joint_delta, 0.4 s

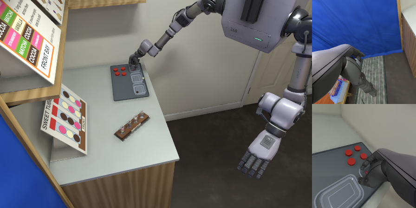R joints -34 50 63 15 -23 112, 177 -746 64, 26 11 -96, 3 -99 -11, 12, tips 15 27 125, 22 65 126, 5 43 74, -11 40 66, -27 38 59. L joints 4 14 127 11 -93 8, 457 312 314, 0 0 -100, -100 0 0, 96, tips 15 12 123, 26 -105 124, 5 -106 125, -16 -106 122, -40 -102 103. Torso joints 779. Base. Camera 1023 394 1040, -50 -52 -70, -72 69 0

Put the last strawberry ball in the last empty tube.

R563483382602560346500t500500500i500500500m500500500r500500499l500500499 L500500500499500500500 B500500500
